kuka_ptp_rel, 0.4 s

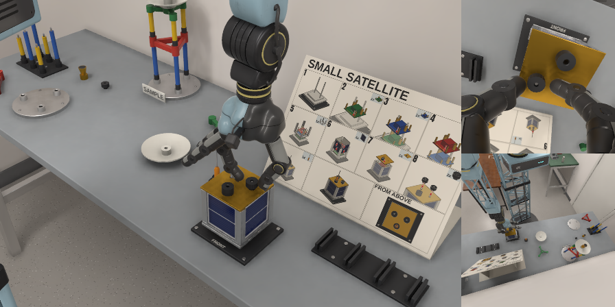R joints 44 62 -1 122 -22 -3 -110, 395 -340 158, 0 0 -100, 5 100 0, 30, tips 0 -28 176, 30 125 157, 0 26 178, -30 124 157. Torso joints 857. Base. Camera -328 -623 774, 74 33 -59, 41 -91 0

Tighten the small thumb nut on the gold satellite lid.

PTP_REL {A1 -0.94, A2 0.50, A3 -1.02, A4 -0.39, A5 -13.27, A6 -0.50, A7 -19.13}
GRIP(19.0)
SET_thumb({thumb_x 0.0, thumb_y 5.1, thumb_z 0.1})
SET_middle({middle_x 0.0, middle_y -6.3, middle_z 0.0})
SET_torso({t1 0.8})
